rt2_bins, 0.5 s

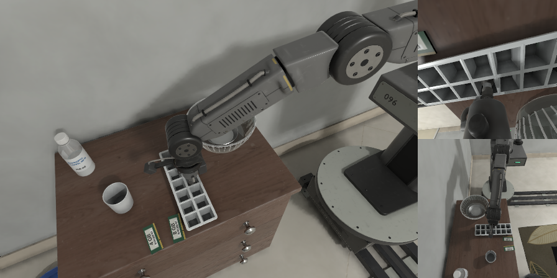R 703 -127 6, 2 -1 -100, 0 -100 1, 0. Camera 759 215 607, -20 -60 -77, -92 39 -6

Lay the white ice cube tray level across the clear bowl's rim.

0 118 119 198 128 129 128 255
